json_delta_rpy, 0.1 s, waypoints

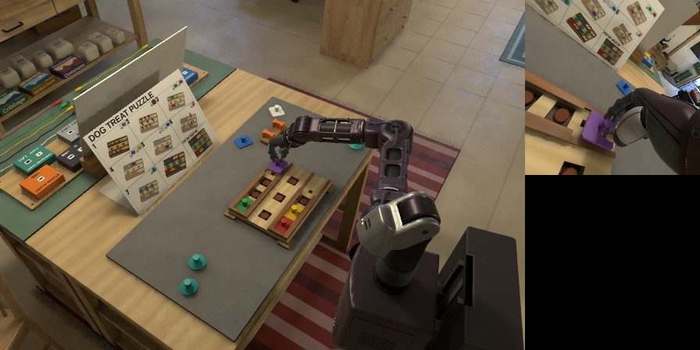R 394 -530 86, -3 3 -100, 89 -46 -5, 11, tips 13 27 104, 20 51 106, 5 49 104, -9 35 47, -18 35 43. Base. Camera 115 467 1120, 22 -65 -73, -95 -32 0

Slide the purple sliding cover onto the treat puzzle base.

{"arm": {"position": {"x": 2.1, "y": 0.4, "z": -2.7}, "rotation": {"roll": 1.6, "pitch": 2.4, "yaw": -0.8}, "grip": 0.00, "thumb": {"thumb_x": 2.1, "thumb_y": 13.4, "thumb_z": -4.2}, "index": {"index_x": -1.1, "index_y": -9.9, "index_z": -3.4}, "middle": {"middle_x": 0.0, "middle_y": -4.1, "middle_z": -1.6}, "ring": {"ring_x": 0.8, "ring_y": -0.6, "ring_z": 0.6}, "little": {"little_x": 0.5, "little_y": -0.8, "little_z": 0.6}}, "base": {"forward": 0.1, "left": 0.0, "turn_left": 0.0}}
